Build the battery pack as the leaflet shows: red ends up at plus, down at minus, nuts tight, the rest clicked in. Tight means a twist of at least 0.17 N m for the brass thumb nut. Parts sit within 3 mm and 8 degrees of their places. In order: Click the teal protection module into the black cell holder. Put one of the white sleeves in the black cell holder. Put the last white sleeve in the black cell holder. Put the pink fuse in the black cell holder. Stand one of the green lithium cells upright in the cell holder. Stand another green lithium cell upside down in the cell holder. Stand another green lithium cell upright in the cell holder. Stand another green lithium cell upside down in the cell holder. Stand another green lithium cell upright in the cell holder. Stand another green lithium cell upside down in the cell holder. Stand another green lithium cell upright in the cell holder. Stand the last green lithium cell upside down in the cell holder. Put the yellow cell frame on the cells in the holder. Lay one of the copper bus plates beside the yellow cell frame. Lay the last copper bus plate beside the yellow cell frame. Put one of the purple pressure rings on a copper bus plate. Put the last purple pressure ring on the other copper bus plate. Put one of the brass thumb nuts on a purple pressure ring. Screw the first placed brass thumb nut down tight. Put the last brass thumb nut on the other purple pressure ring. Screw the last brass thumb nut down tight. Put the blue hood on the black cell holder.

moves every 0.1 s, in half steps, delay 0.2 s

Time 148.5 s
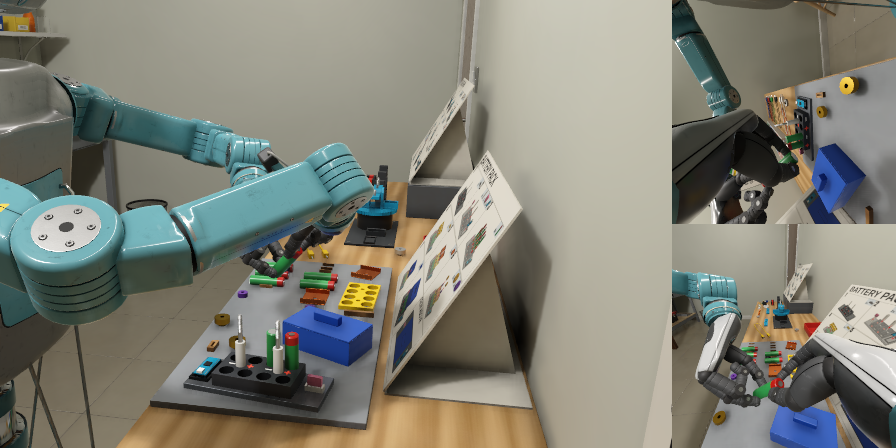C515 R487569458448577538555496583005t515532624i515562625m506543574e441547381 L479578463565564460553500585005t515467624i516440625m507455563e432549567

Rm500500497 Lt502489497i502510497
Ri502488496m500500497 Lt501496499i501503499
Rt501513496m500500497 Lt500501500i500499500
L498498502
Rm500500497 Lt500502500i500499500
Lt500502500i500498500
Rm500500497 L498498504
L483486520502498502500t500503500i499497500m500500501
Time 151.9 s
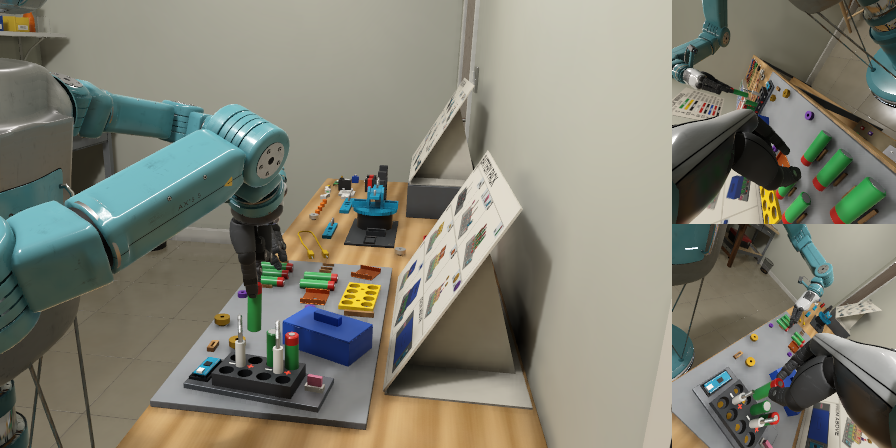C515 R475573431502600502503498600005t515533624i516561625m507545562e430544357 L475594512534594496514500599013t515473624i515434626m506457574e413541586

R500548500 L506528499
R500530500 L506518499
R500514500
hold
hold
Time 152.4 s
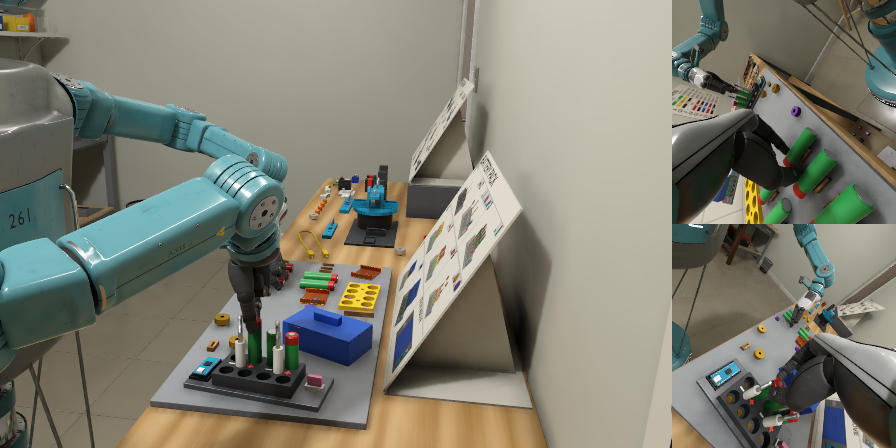C515 R475584431503600503503497600005t515533624i516560625m507545562e427549355 L475602511534594496513500599012t515473624i515434626m506457574e414544585

Rt502512496 Lt500497500i500504500
Lt501494500i501506500
Li501507500
Lt500495500i501508499
L500504502t500501500i501509499
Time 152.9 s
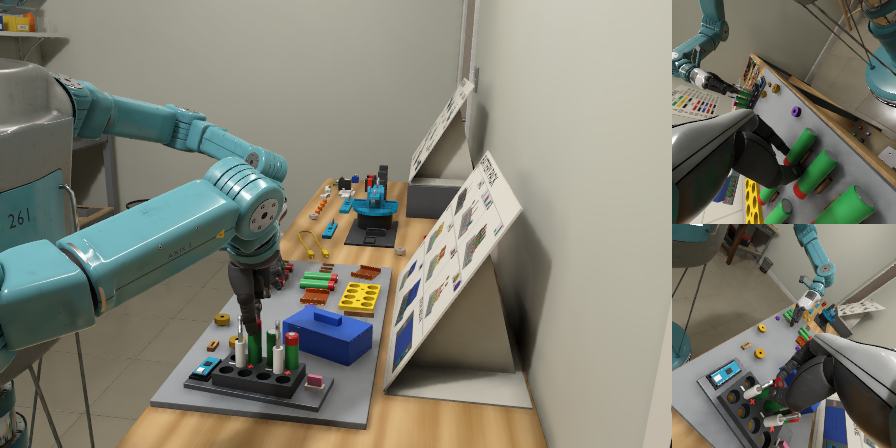C515 R475585431503600503503497600005t516533624i516560625m507545562e427549355 L475602511534594495513500599009t515470625i515435626m506457574e414544585

Lt500498499i501505499
Lt501492498i502509497m500500499
Lt501486496i502513495m500500497
Lt501485496i502515495
Lm500500497
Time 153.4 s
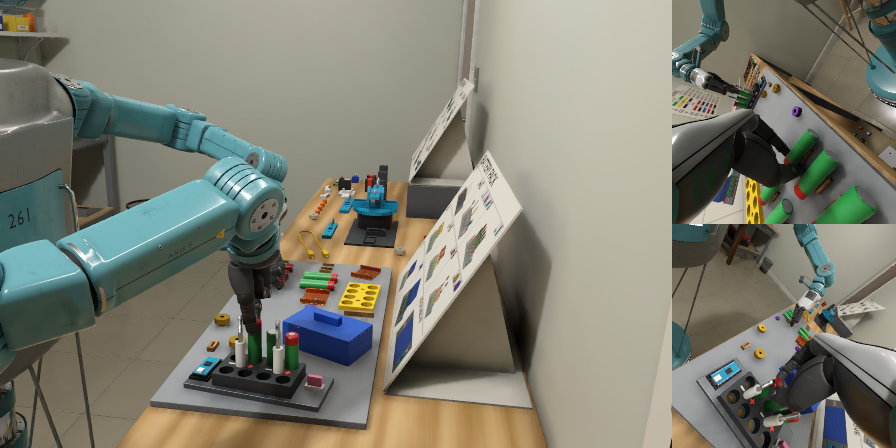C515 R475585431503600503503497600005t516533624i516560625m507545562e427549355 L475602511534594495513500599005t515468625i516439626m506456574e414544585

Lt502486496m500500497
Lm500500497
Lm500500497
hold
Lm500500497
hold
R500506500 L500498502m500500497
R500518500 L500486502
R500522500 L501462496500500502500t501488497i502513496m500500497
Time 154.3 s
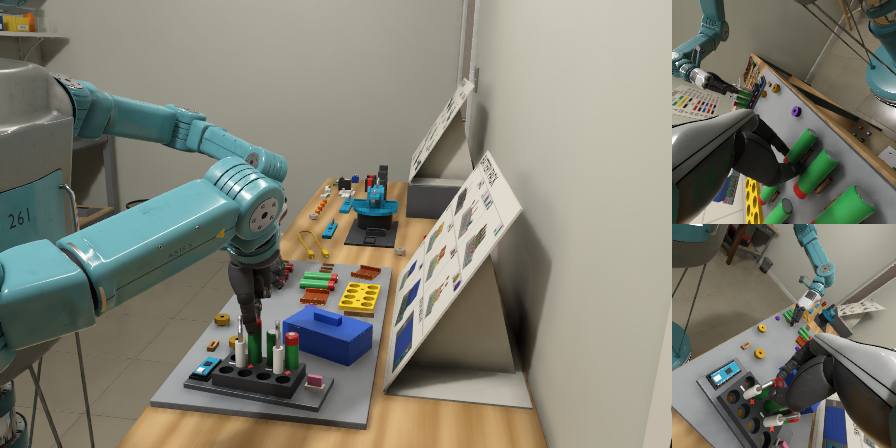C515 R475585431503600503503497600005t516533624i516560625m507545562e427549355 L475602511534594495513500599005t515467624i515440626m506456566e414544585

L503434488501500508500t501492498i502509497m500499498
Rt501506498i501494498 L509422475502498516500t500494498i501507498m500499499
Rt500500501i500500501 L513428459502496529500t501493498i501508498m500500501
R500498500t500499500i500501500 L516442450504496535500i501507498
Rt500499500i500501500 L517456446503496537500
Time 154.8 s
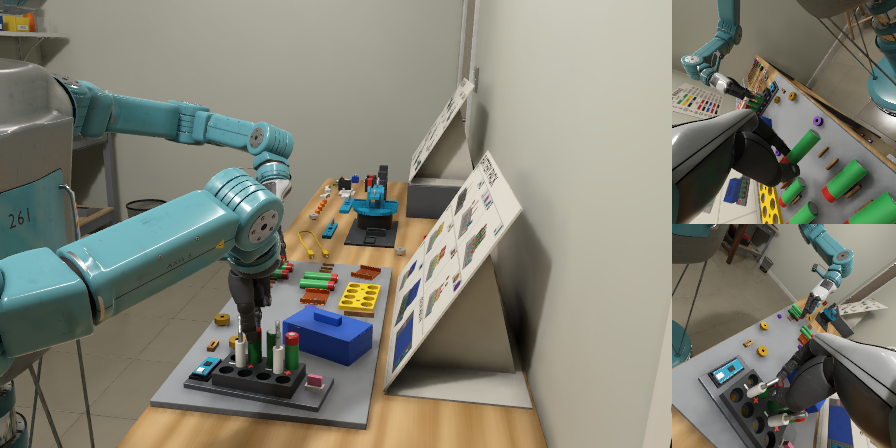C515 R475588431503600503503497600005t516532624i516561625m507545562e426551355 L476589508526597496512500599006t515468625i516440626m506455563e417540583

R500498500t500498499i500502499 L517470446503496539500m500500501e567488434
Rt500497500i500503500 L517480448503496539500e561488431
R500488500t500496500i500504500m500500501 L517484446503496537500e555492428
R500468500i500504500m500499505 L515490445503496537500t501491498i501509497e550496424
R499442504500500498500m500498507 L517492446503496537500t501490497i501510497m500500499
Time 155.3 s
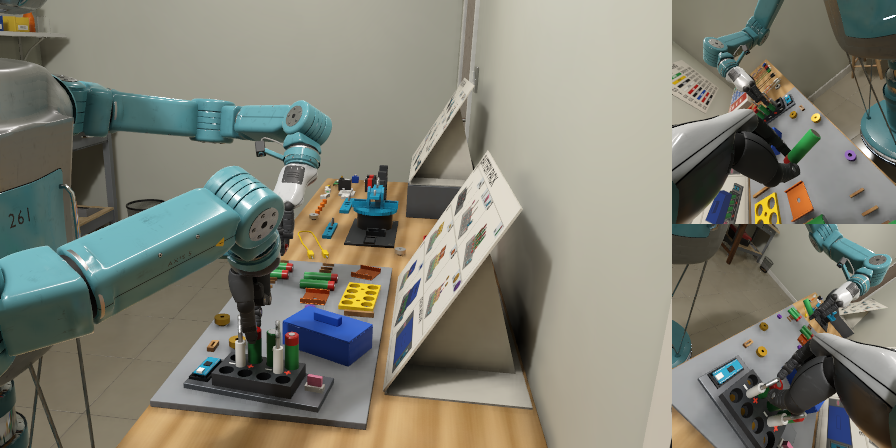C515 R475587431503600503503497600010t516529624i516564625m507545562e426550356 L479580495495600499508501600006t515468625i516440626m506456564e435537568

R496422514501500494500m500499509 L517494448503496537500t501489497i501511497
R492424533500500486500i499501500 L515498447503496537500t501487496i502513496
R488444559497500473500m500501504 L515502447503496537500t501487496i502514495m500499499
R484462577498500467500 L511504459502496529500t501486496i502515495
R483472583498500466500m499500502 L507502479
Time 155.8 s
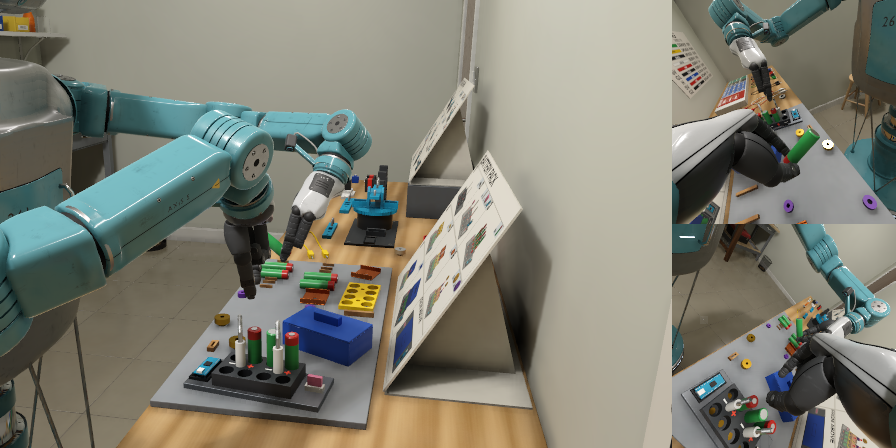C515 R474571436511599503503497600014t516527624i515568625m507543572e429545356 L482578480459591502505500600005t515468624i515440626m507456564e447537545

R484476583498500466500
R483480583499500464500 Lt501490497i502510496
R484482581499500464500e530488548 Lt501494498i501507498
R484482581498500466500 Lt501493498m500501501
R484484579498500466500
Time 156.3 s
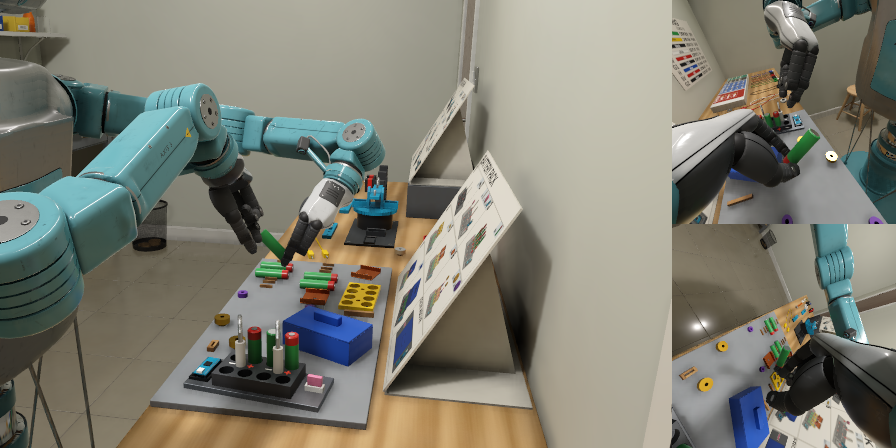C515 R471564457541591500503498600014t516526624i515568625m506543574e436542365 L482578476450587502503500600006t515468624i516440626m507455563e449537534

R484486577498500466500 Lm500501502
R487490559499500474500
R492494529
L500500500500500502500
hold
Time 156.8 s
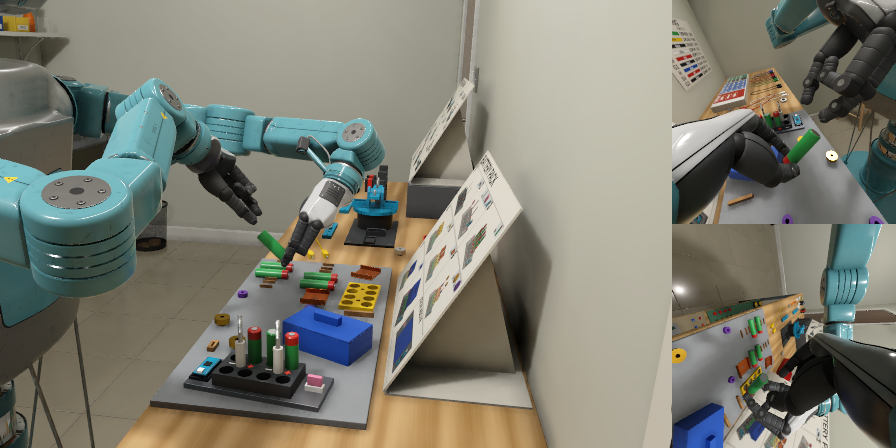C515 R468560475564577499503499600014t516526624i515568625m506543574e443540381 L482578476450587502503500600005t515468624i515439626m507456565e449537535

R502500498500500500500
hold
hold
R500500500
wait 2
R501520506497502492500
R502538512494504485500
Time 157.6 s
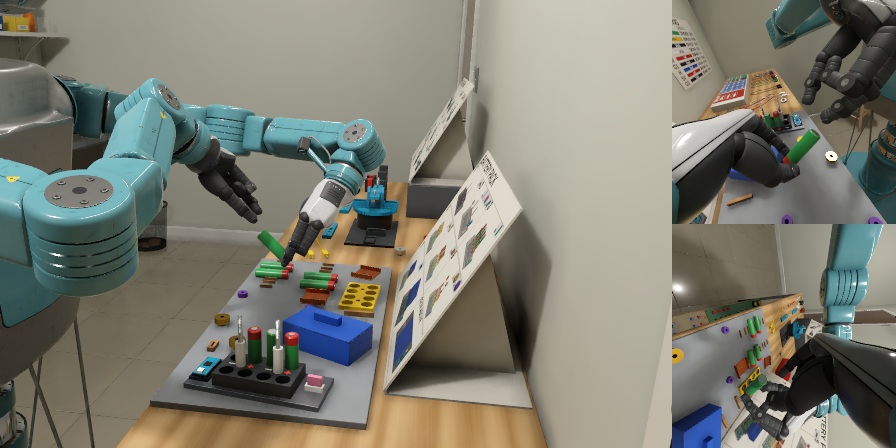C515 R468560475564577499503499600014t516526624i515568625m506543574e443540382 L482578476450586501503500600005t515468624i515439626m507456565e449538534

R504542515494504487500
R507534511495504489500
R509526505
R512518500
R510510497
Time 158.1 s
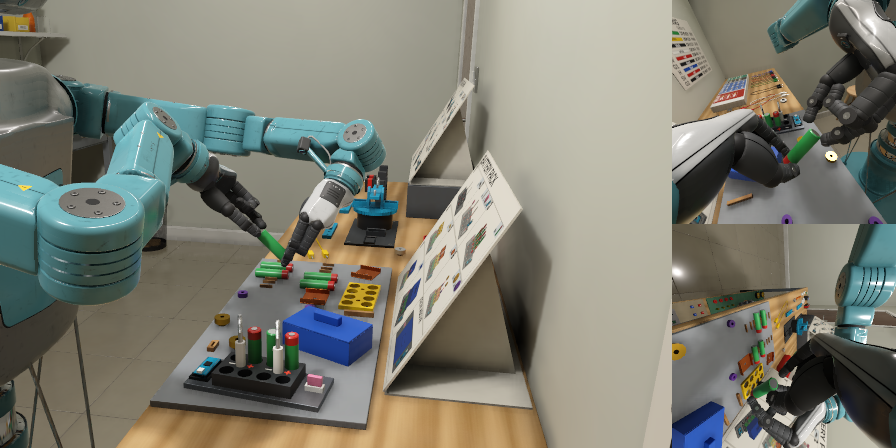C515 R470567477570571494506503600014t516526624i515568625m506543574e443544386 L482578476450586502503500600005t515468624i515439626m507456565e449538534

hold
hold
Rt500502500i500497500
Rt499504500i500495500
Ri500495500
Rt499504500i500495500
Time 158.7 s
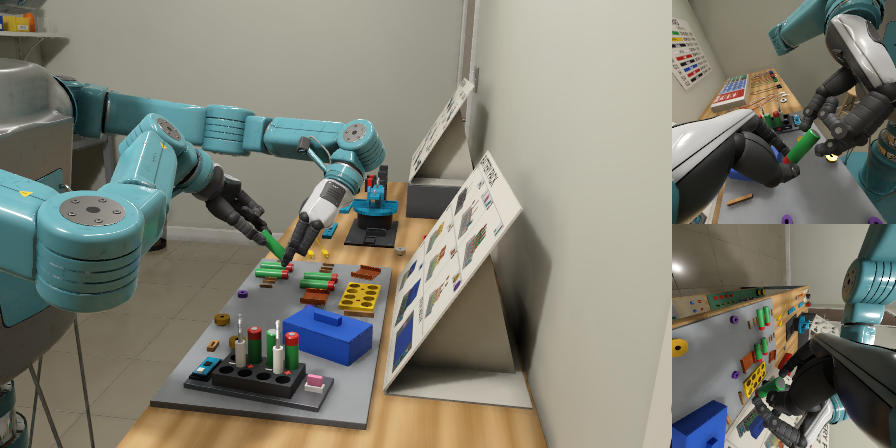C515 R472570477571570493506503600014t516526624i515568625m506543574e443546386 L482578476450586501503500600005t515468624i515439626m507456565e449538534

Rt500503500i500495500
Rt500503500i500495500
Rt500501500i500497499
Rt501506498i501493497m500500498
Rt502511497i502489496m500500497
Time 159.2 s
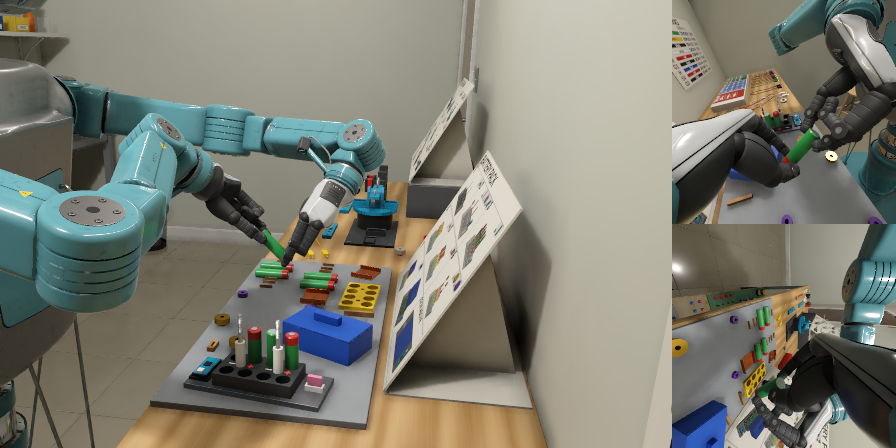C515 R472570477571570494506503600006t515531624i515562626m506543574e443546386 L482578476450586501503500600005t515468624i515439626m507456565e449538534

Rt502513496i502488496
Rt501513496m500500497
Rm500500497
Rm500500497 Lt500495499i501506498
Rm500500497 Lt500498500i500502500
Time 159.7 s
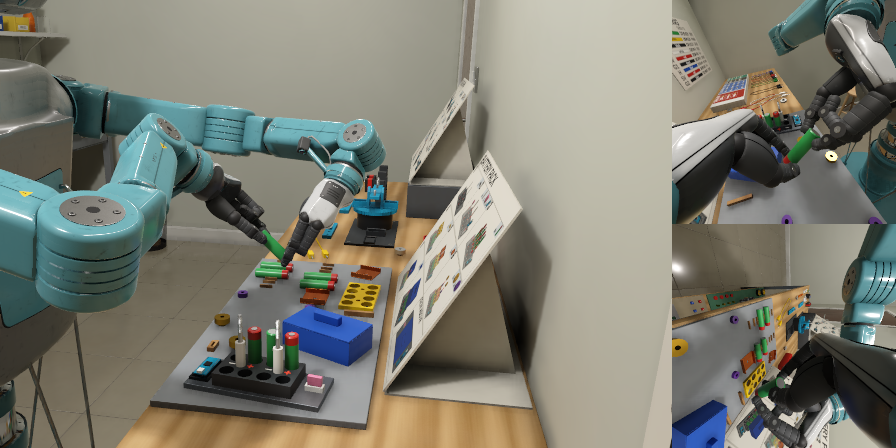C515 R472570477571570494506503600005t515532624i516560625m506544571e443546386 L482578476450586501503500600005t516468624i515439626m507456565e449538534

L502498500t500501500i500499500
Rm500500497 Lt500501500i500499500
L502496498t500502500i500498500
Rm500500497 L500498498t500502500i500498500
L502494502t500505500i499493500m500500501
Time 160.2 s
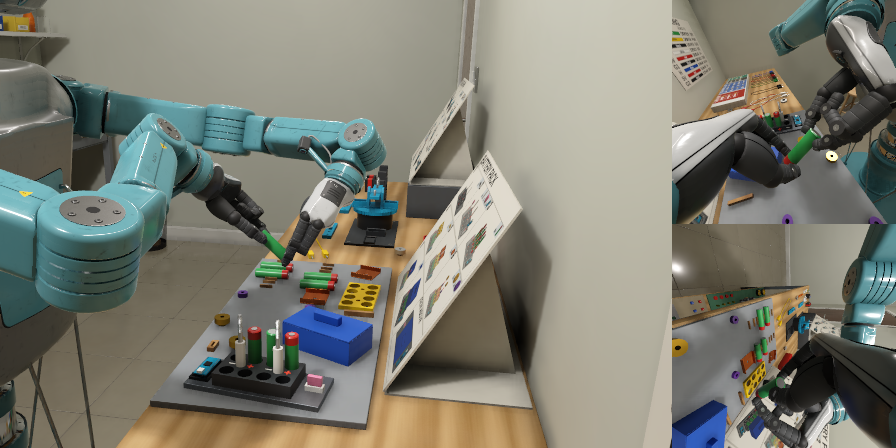C515 R472570477571570494506503600005t515532624i516560625m506544567e443546386 L483578476450586501503500600008t515470625i515438626m507456565e449537534

Rm500501497 L512474514500500498500i500494499m500500502
R500500498500502502500 L524456531501502496500t500499500i500500499
R499498480503508510500 L514474562499504494500t500499500i500501500m500502505
R499498458507514521500 L492506592499504492500i500501500e484500581
R499498443511516528500 L478530610499506492500m500501504e469512603
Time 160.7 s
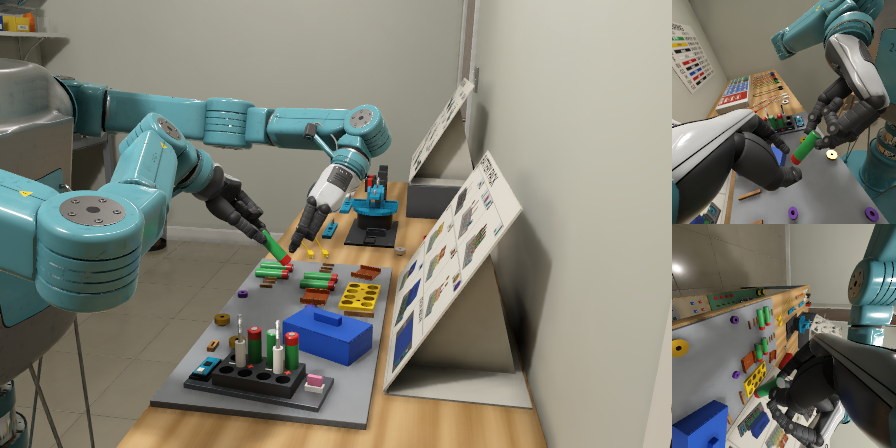C515 R471570476570571493507503600005t515532624i516560625m506545563e443546386 L486572480452587502504500600013t515473625i515433625m507456567e450534533

R500498439510518530500 L472538609499506492500e464518596
R500498437510520530500 L471544603499506492500m500500502e459520587
R500498439510520530500 L471546601499506492500
R500498439510520530500 L469548601499506492500m500499502
R502498438510520530500 L467550601501506492500
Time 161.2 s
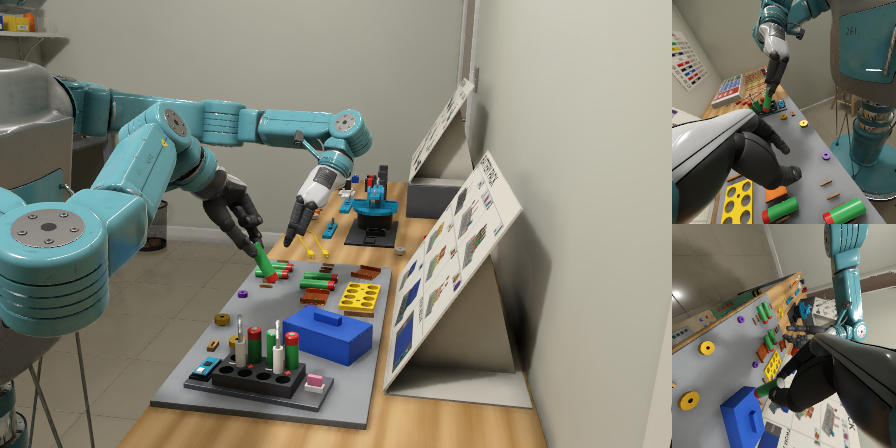C515 R470570461549587491523497597005t515532624i516560625m506545563e439546374 L480580507459591503509501600012t515473625i515433626m507458572e442537556

R500500437510520532500 L468548595501504492500
R500500437510518532500 L471544583499504492500
R502500438510518530500e470490452 L483526552
R502500438510520530500 L494510519
R502500436510520530500
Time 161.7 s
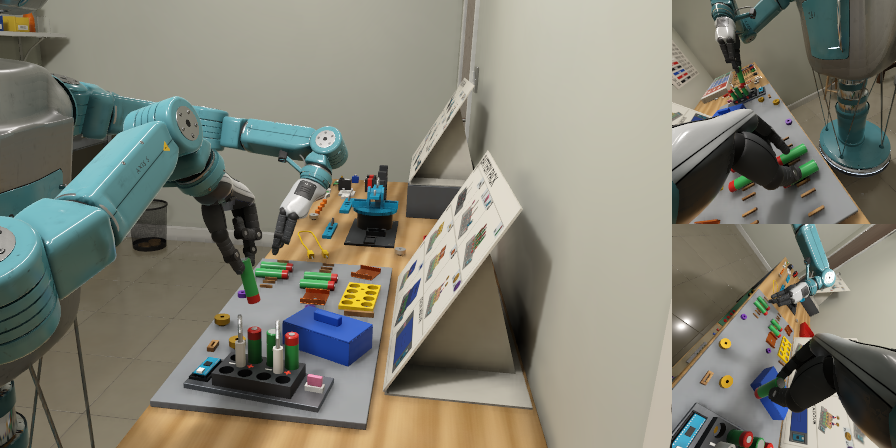C515 R469570445522597494540497592005t515532624i516560625m506545563e432546361 L473593531466594504513501599012t515473625i515433626m507457574e430542573

R500500439510518530500
R499500462506512519500
hold
hold
hold
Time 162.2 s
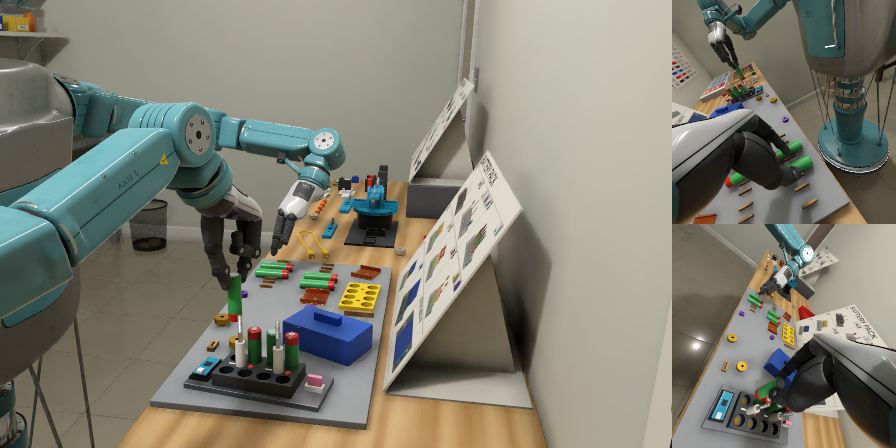C515 R468570432500600500553500585005t515532624i516560625m506545563e425545351 L472593532466594504513500599012t515473625i515433626m507457574e428542574

hold
hold
hold
R504520501500500502500 L486518496
R504542501499498504500 L473536493502502500500
R504558501 L472540495e484508512
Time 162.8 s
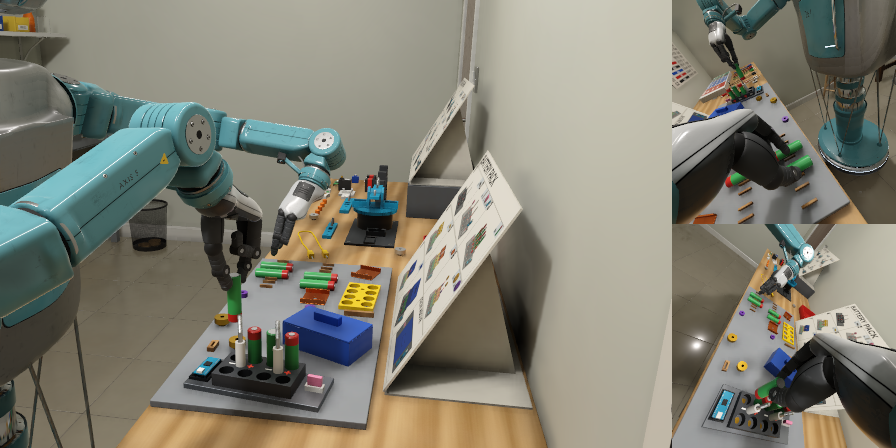C515 R469570432500600500553500585005t515532624i516560625m506545563e425545351 L472593532466594504513500599012t515473625i515433626m507457574e428542574

R502558500 L482532498
R500546500 L490522501
R500530500 L494518501
R500516500 L496510501
hold
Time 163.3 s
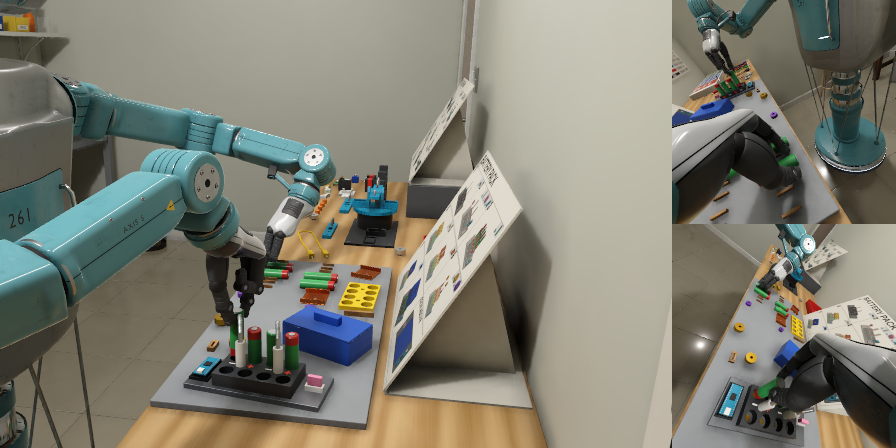C515 R469583433498600499552501585005t515532624i516560625m506545563e423550352 L467602531466594505514499599012t515473625i515433626m507457574e425544576

hold
Lt500497500i500503500
Lt500494500i500505500
Li500505500
Lt500493500i500506500
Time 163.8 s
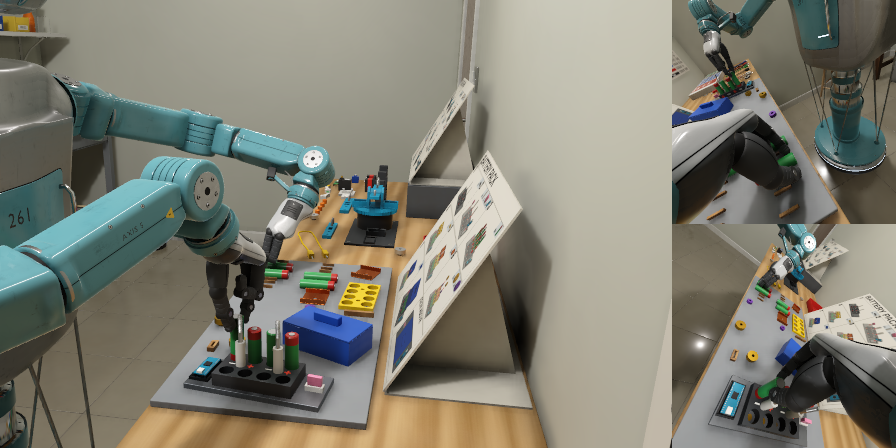C515 R469585433498600499552501585005t515532624i516560625m506545563e422551352 L467602532466594505514499599011t515472625i515435626m507457574e425545576

Lt500492499i501506500
Lt500491499i500501500
Lt500492498i501505499
Lt500488496i501510496m500500498
Lt501484495i503515495m500500497
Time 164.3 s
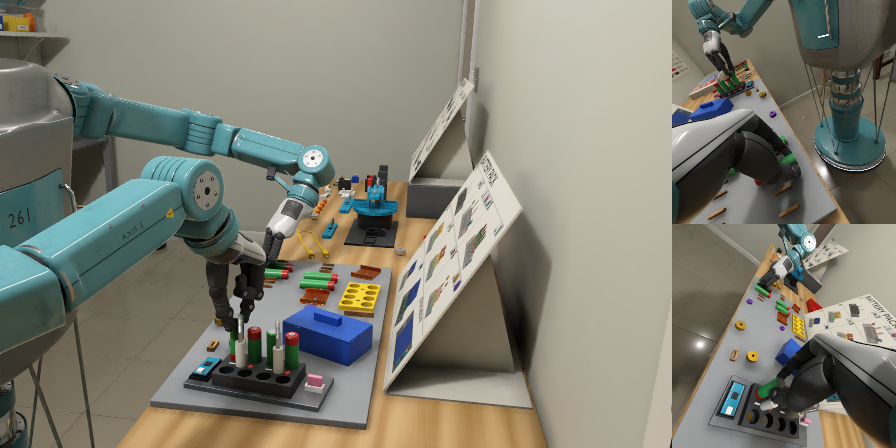C515 R469585433499600499552501585005t515532624i516560625m506545563e422551352 L467602532466594505514499599006t516469626i515439626m507457574e425545576

Lt501484495m500500497
Lt501483495i502514495m500500497
Lm500500497
Lm500500497
hold
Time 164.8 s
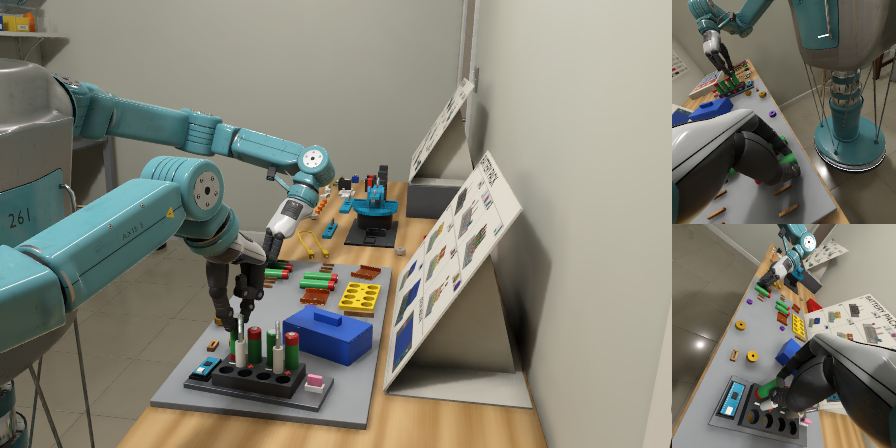C515 R469585433499600499552501585005t515532624i516560625m506545563e422551352 L467602532466594505514499599005t516469625i516441626m507457570e425545576

Lm500500497
hold
Lm500500497
hold
R500506500 L500496498m500499498
R500518500 L500484498
R500522500 L500458498t501486496i502512496m500499498
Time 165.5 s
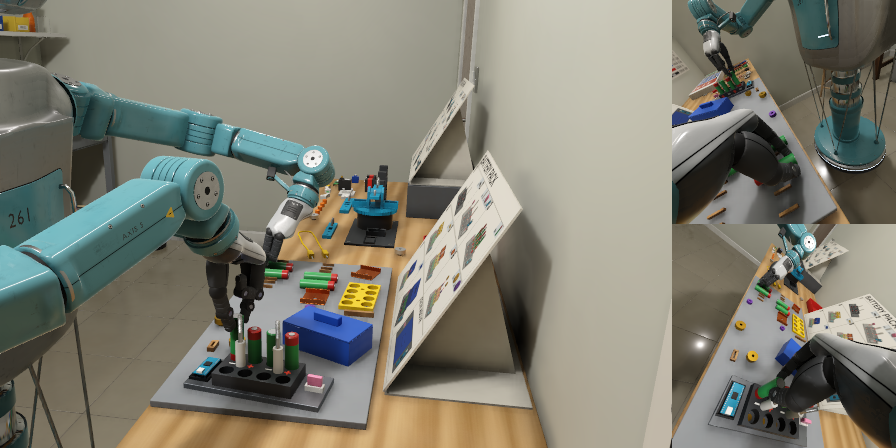C515 R469585433499600499552501585005t515532624i516560625m506545563e422551352 L467602532466594505514499599005t516469625i516441626m507456565e425545576

L500430500t500490497i501508497
Rt501506498i501494498 L503424480497502494500t500491498i501507498m499500500
R500498500t500501500i500499500 L507440442492508481500m499500502
R500498500t500499500i500501500 L511460415489514472500t501492498e513486492
R500496500t500499500i500502500 L512474407488516468500
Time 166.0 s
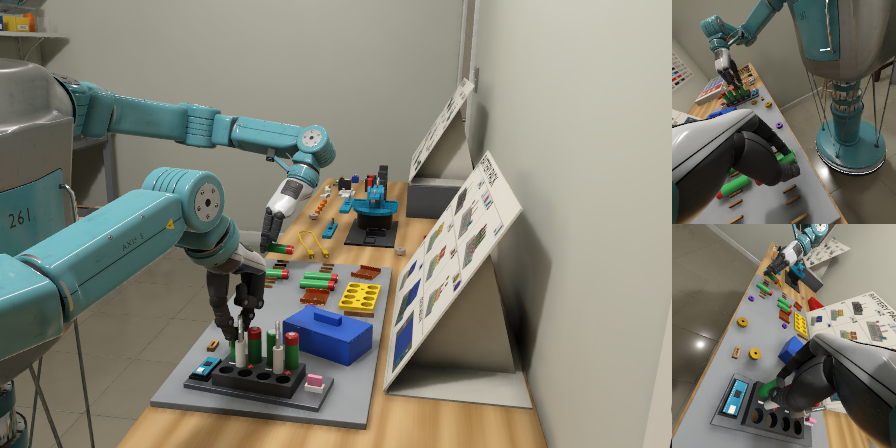C515 R469588433498600499552501585005t515532624i516560625m506545563e422553352 L467590530468595505514500599006t515468625i515440626m507455563e425541578

Rt500498500i500502500 L512480407486516466500t501491497i502510497
R500498500t500498500i500502500 L512484407486516466500t501489497i502511497m500500499
R500486500t500496500i500503500 L512486407488516468500t501488497i502513496
R500466498i500504500m500500502 L512488407488516468500t501487496i502514495
R504442502502502502500m500499507 L512488409486516466500t501486496i502515495e524502471
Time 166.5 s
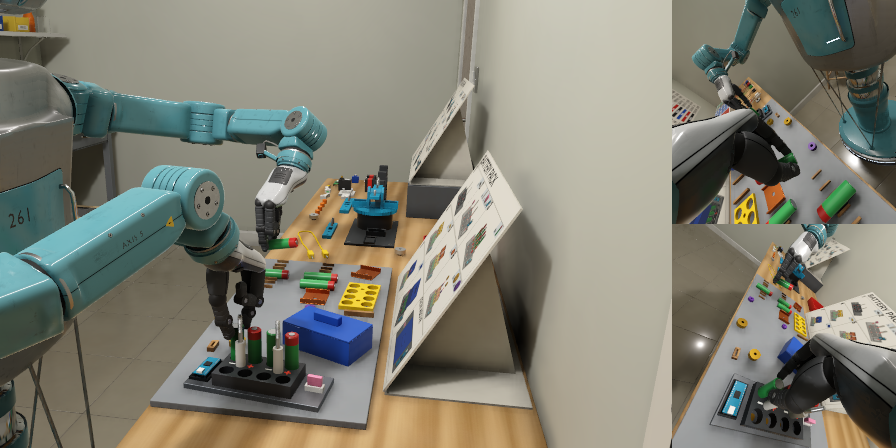C515 R469587433499600499552501585010t515529624i516563625m506545563e422552352 L471583506496600497528504596005t515468625i516439626m506455564e429540574

R509424507501506506500m500499505 L512490409486516466500t501485495e524502469
R518428514504510515500m500497505 L514490409486516466500m500500499e527506465
R529450522507516523500m500498504 L514492407488516466500
R537472527509520527500i499500500 L513492411488514468500
R537480529509522527500m500500502 L511492415488514468500
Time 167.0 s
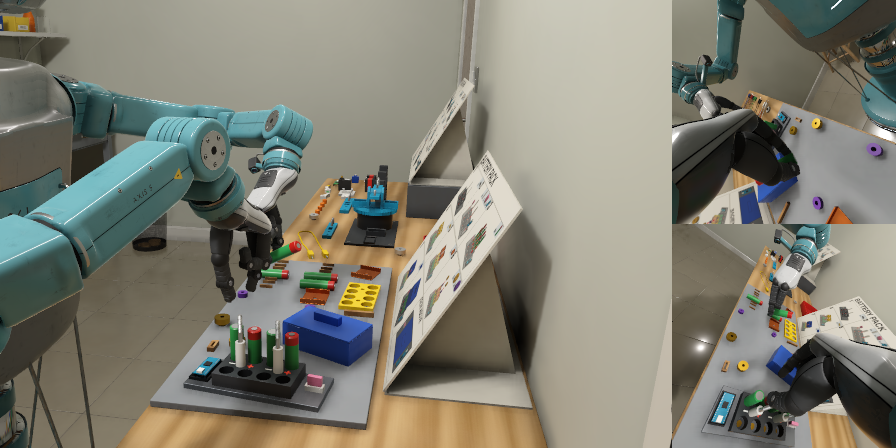C515 R471573434494600501556503583014t515526624i516567625m506543569e427546354 L475580481524596485543503590005t515467625i516440626m506455563e436541565

R537484529509522527500m500501502 L508494437491512477500
R537484527509522527500 L504498468495506489500
R539488527509522527500 Lt501488497i502513496
R539488529509522527500m500501501 L500500500498500498500t501492498i501509497
R537490529509522527500m500501501 Lt501493498i501508497m500500501
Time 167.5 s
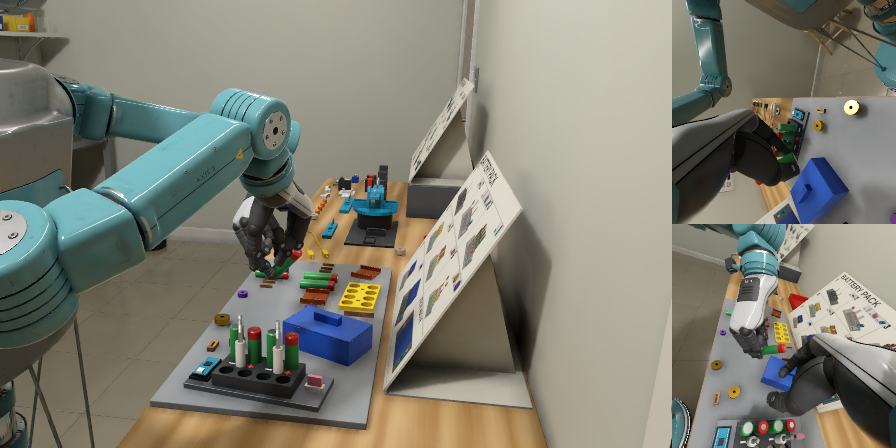C515 R479567442470595512569513572014t515526624i515568625m506542572e436544365 L479578463542587474553500585005t515467625i515440626m506455563e441544556

R537490527509522527500m500501501 Lm500500502
R537492527509522527500m500501501
R537494527509522527500 Li501508498
R528494522507518521500
hold
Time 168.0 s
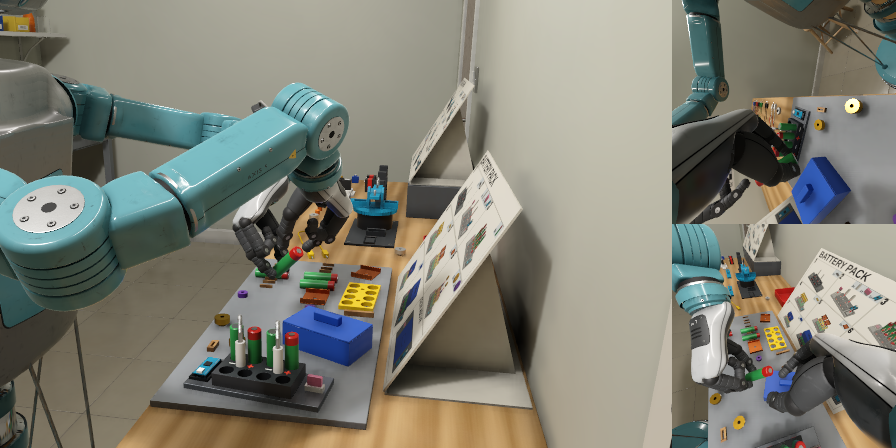C515 R489563450450582527576526559014t515526624i515568625m506543574e442541378 L479578463543587474553500585006t516468625i516440625m506455564e441544556

R502500502
hold
hold
R500500500
hold
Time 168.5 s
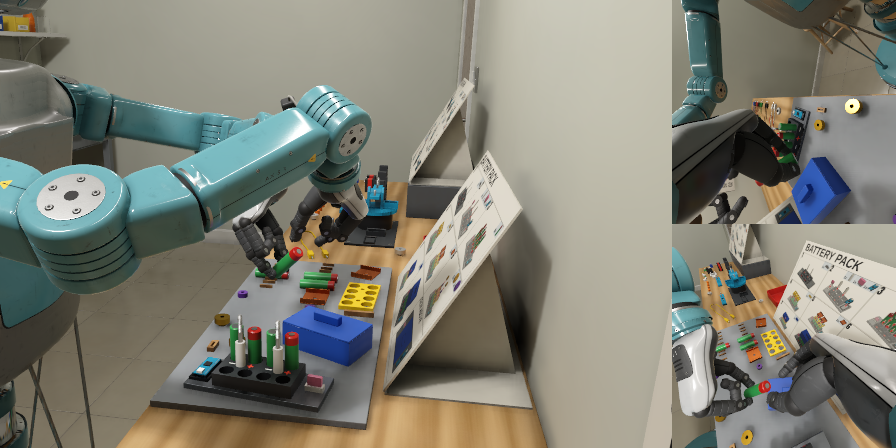C515 R492563453445577534578532554014t515526624i515568625m506544574e443540382 L479578463543587474553500585005t516468625i515439626m506455564e441544556

hold
R493512509504502502500
R488526517507504505500
R486528516508504503500
R486522512506504503500e491516489
R487518510
R489516509
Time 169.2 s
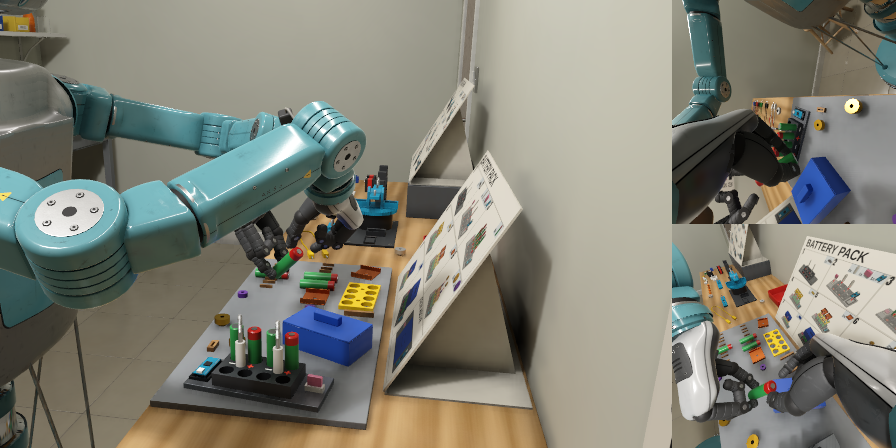C515 R490566455445574538579531553014t515526624i515568625m506544574e442544382 L479578463543587474553500585005t516468625i515439626m506455564e441544556

R493510505
hold
hold
hold
Rt500504500i500495500
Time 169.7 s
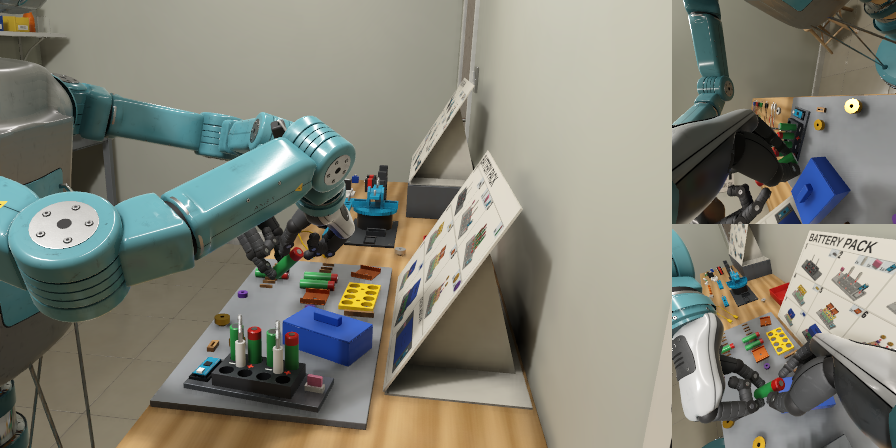C515 R488569457444573539579531553014t515526624i515568625m506544574e441546380 L479578463543587474553500585005t516468625i515439626m506455564e440544556

hold
Rt501504500i501494500
Rt501504500i501494500
Rt500503500i500494500
Rt500499500i500498499
Rt501504499i501494498m500500499
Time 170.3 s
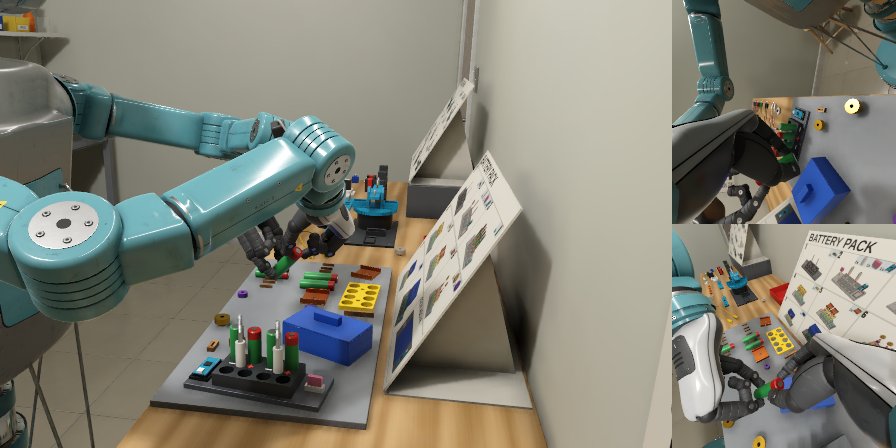C515 R488569457444573539579531553007t515530624i516562626m506544574e441546380 L479578463543587474553500585005t516468625i515439626m506455564e440544556

Rt501510497i502490496m500500497
Rt501514496i502488496
Rt501513496m500500497
Ri502488496m500500497
Rm500500497
Rm500500497 Lt500496499i501505499
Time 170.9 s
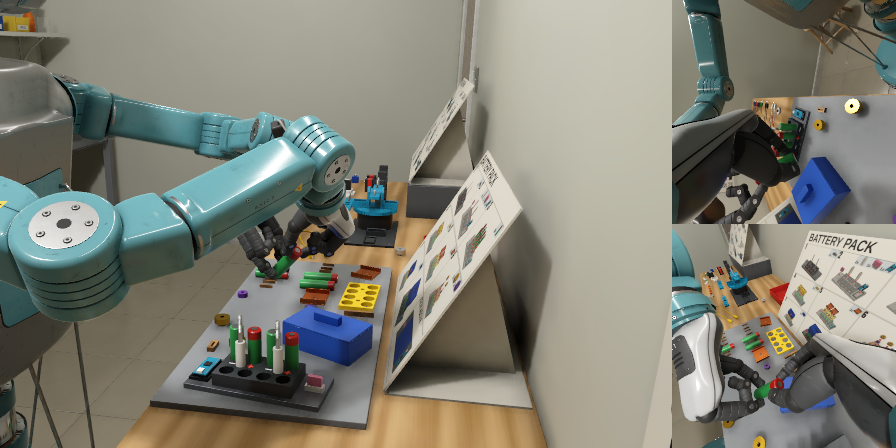C515 R488569457444573539579531553005t515531624i516559625m506544571e441546380 L479578463543587474553500585005t515468625i515439626m506455564e440544556

Rm500500497 L500498502t499500500i500501500
Lt500501500i500499500
Rm500500497 L498498502t500502500i500499500
L498498500t501502500i500498500
Rm500500497 Lt500503500i499497500
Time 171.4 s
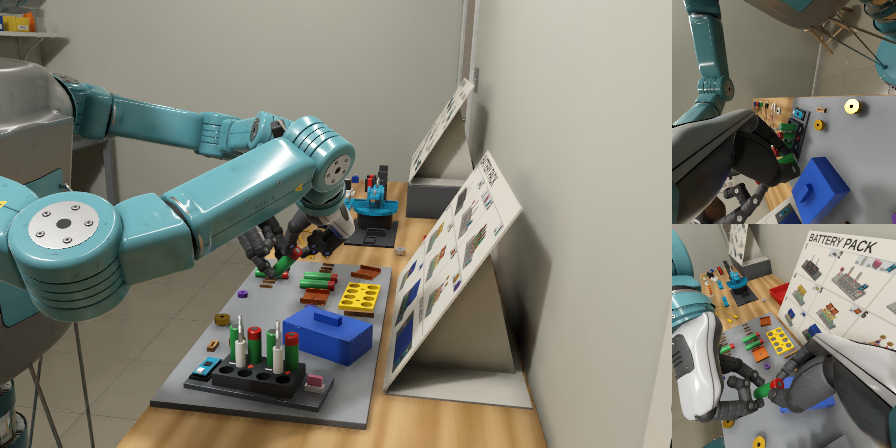C515 R488569457444573539579531553005t515531624i516559625m507544566e441546380 L479578463543587474553500585008t515469625i515438626m506455564e440544557

L493486509500498502500t500504500i499496500
L480462528500496502500t500502499i500497499m500502503
R499492490497500494500 L475460555502492502500m500501504
R498476471490500485500 L481484584503486506500e457482571
R496464455485500478500 L491510604503480508500m500500502e444490578
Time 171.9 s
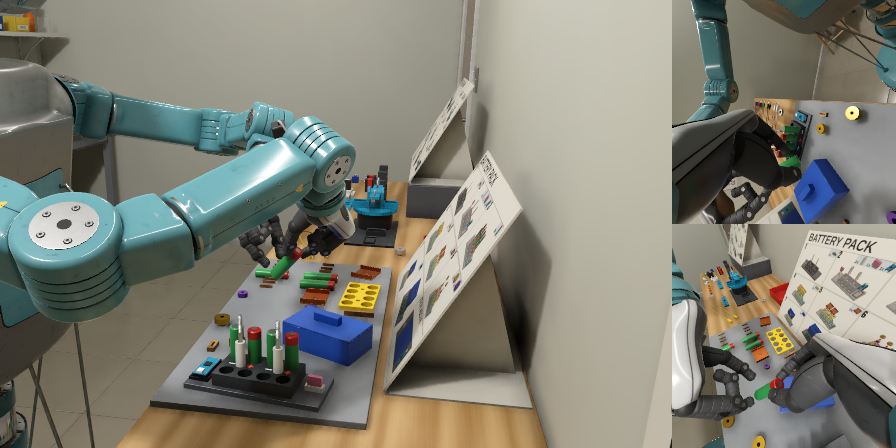C515 R488569457445574539579531553005t515531624i516559625m507544563e441546380 L476573467543587474551500586013t515473624i515434626m506456566e439542559

R493458445481498473500 L498526609503476510500m500500502e436496575
R492458438479498471500 L501536607503476510500m500500502
R494460439479500471500 L505542603503478510500m500500502
R494466439479500471500 L507546602505478509500m500500502
R492470438479498471500 L509548602505478509500m500500502
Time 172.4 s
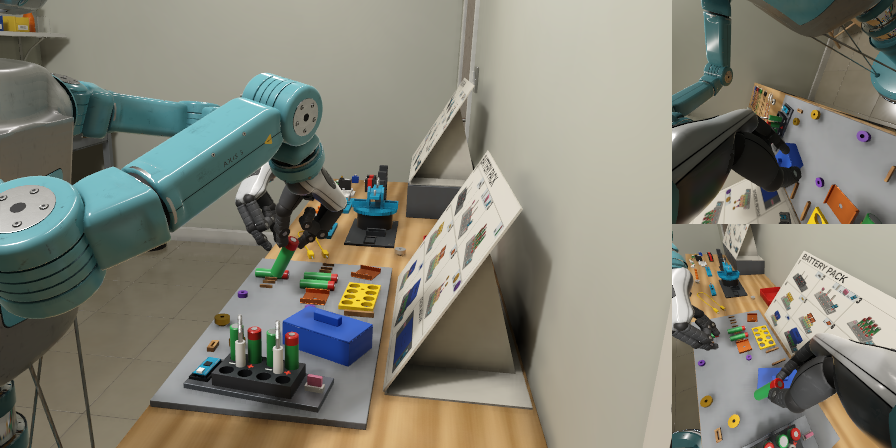C515 R487560443463589527585520549005t515531624i516559625m507544563e439540370 L474577494540590484534501594013t515473624i515433625m506457570e425540578

R492476438477498471500 L510546600505478509500m500500502
R492486438477500473500 L508546594503478508500m500500502
R493506443479500473500 L507536569503484506500m500500502
R493534445481498473500 L504518535501492504500
R493560457486498480500 Lm500499501
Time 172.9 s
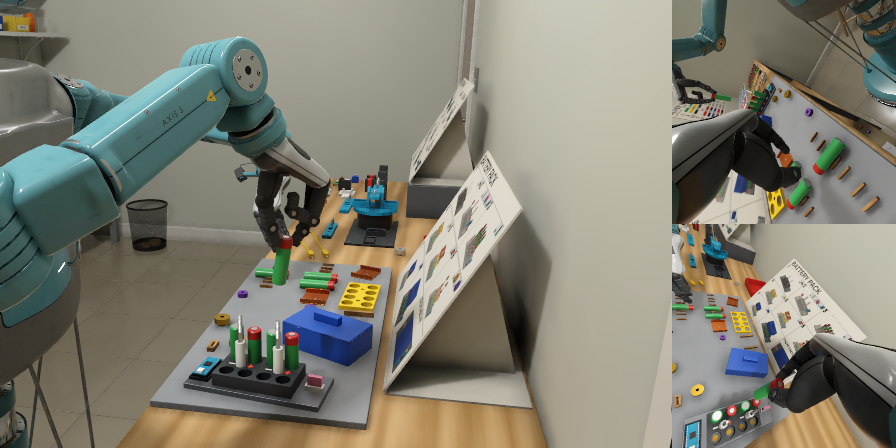C515 R486555427488599508588507547005t515531624i516559625m507544563e432535358 L476590520534594494515501599013t515473624i515433625m506457573e411540588

R497576477493500491500e471528474
R499564494
R500534500
hold
hold
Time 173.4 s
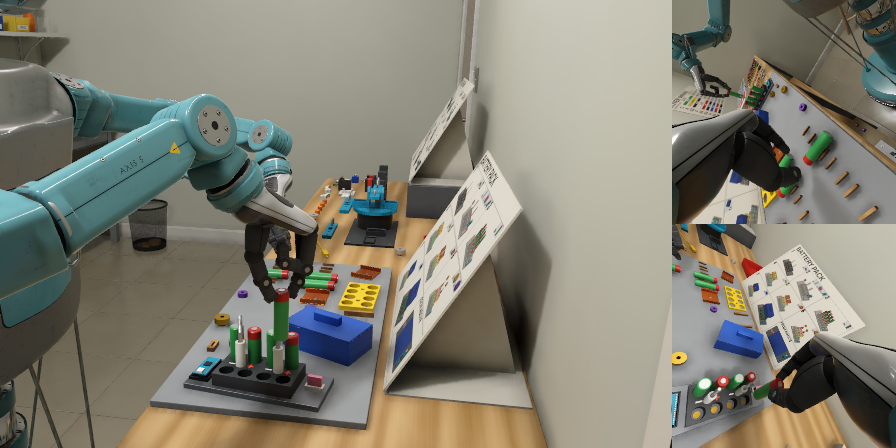C515 R485570419500600500588500547005t515531624i516559625m507544563e424540349 L477591522534594495513500599013t515473624i515433625m506456574e409540589

hold
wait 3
R502522500498500498500 L495526495
R504544502499498496500 L491550491e500508498
R502558500 L495552491
R500558500500500498500 L503536494500498498500
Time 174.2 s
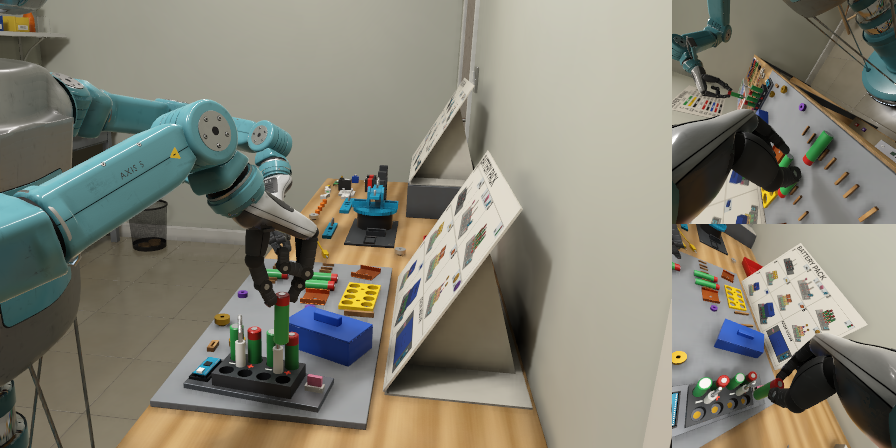C515 R486571419500600500588500547005t515531624i516559625m507544563e424541349 L476593522534594495513500599013t515473624i515433625m506456574e409541588

R500548500 L504526497
R500530500t502512496m500501499 L504518499
R500514500 L504510501
hold
hold
